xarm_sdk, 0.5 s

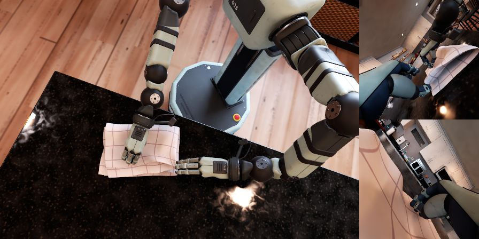R 633 274 936, 44 36 -82, 56 60 57, 0, tips 12 42 101, 18 40 104, 3 40 105, -11 39 102. L 485 369 971, 48 -26 -84, -74 40 -55, 44, tips 18 -32 105, 17 -87 105, 4 -90 106, -11 -90 102. Camera 664 410 1765, -25 -22 -94, -89 44 13
right.set_servo_cartesian([632.7, 274.3, 936.0, 145.3, 3.7, 134.7])
right.set_gripper_position(0)
right.move_thumb(11.8, 42.2, 100.6)
right.move_index(18.1, 40.1, 103.6)
right.move_middle(3.5, 40.2, 104.8)
right.move_ring(-10.8, 38.6, 101.9)
left.set_servo_cartesian([484.5, 368.7, 970.6, -146.9, 0.0, -118.3])
left.set_gripper_position(464)
left.move_thumb(17.9, -31.9, 104.7)
left.move_index(17.3, -87.0, 104.9)
left.move_middle(3.5, -89.9, 105.6)
left.move_ring(-10.9, -89.6, 102.1)

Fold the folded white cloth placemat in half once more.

right.set_servo_cartesian([633.8, 272.2, 933.6, 145.5, 3.7, 134.5])
right.set_gripper_position(6)
right.move_thumb(16.8, 64.9, 85.1)
right.move_index(16.0, 24.4, 93.8)
right.move_middle(4.4, 28.9, 98.3)
left.set_servo_cartesian([480.4, 367.5, 981.1, -149.4, -0.1, -118.2])
left.move_thumb(16.5, -25.9, 105.2)
left.move_index(17.3, -83.8, 104.9)
left.move_middle(3.6, -80.5, 105.6)
left.move_ring(-10.9, -81.1, 102.1)
